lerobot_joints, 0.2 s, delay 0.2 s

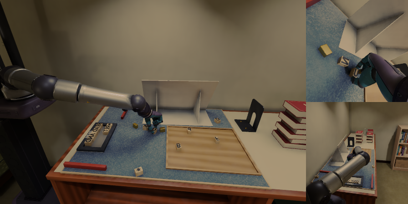R joints 29 87 65 46 -37 48 -77, 760 15 32, 20 -7 -98, 33 94 0, 15, tips 15 25 125, 15 67 127, 6 43 74, -10 40 66, -21 39 60. Torso joints 721. Base. Camera 825 -684 544, -9 89 -44, 100 10 -1
{"j1.pos": 28.5, "j2.pos": 87.1, "j3.pos": 65.1, "j4.pos": 46.4, "j5.pos": -37.2, "j6.pos": 48.0, "j7.pos": -76.8, "grip.pos": 15, "thumb_x.pos": 14.8, "thumb_y.pos": 25.1, "thumb_z.pos": 125.1, "index_x.pos": 14.7, "index_y.pos": 66.8, "index_z.pos": 126.5, "middle_x.pos": 6.3, "middle_y.pos": 43.2, "middle_z.pos": 74.0, "ring_x.pos": -9.9, "ring_y.pos": 40.0, "ring_z.pos": 66.2, "little_x.pos": -21.0, "little_y.pos": 38.6, "little_z.pos": 59.8, "t1.pos": 720.9, "forward.pos": 0.0, "left.pos": 0.0, "turn_left.pos": 0.0}

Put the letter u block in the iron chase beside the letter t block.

{"j1.pos": 29.9, "j2.pos": 83.4, "j3.pos": 66.3, "j4.pos": 48.1, "j5.pos": -36.0, "j6.pos": 52.1, "j7.pos": -77.9, "grip.pos": 0, "thumb_x.pos": 15.7, "thumb_y.pos": 40.1, "thumb_z.pos": 120.6, "index_x.pos": 16.9, "index_y.pos": 51.4, "index_z.pos": 121.5, "middle_x.pos": 6.3, "middle_y.pos": 43.4, "middle_z.pos": 69.4, "ring_x.pos": -9.9, "ring_y.pos": 40.0, "ring_z.pos": 61.7, "little_x.pos": -20.1, "little_y.pos": 39.2, "little_z.pos": 55.1, "t1.pos": 720.9, "forward.pos": 0.0, "left.pos": -0.1, "turn_left.pos": 0.0}
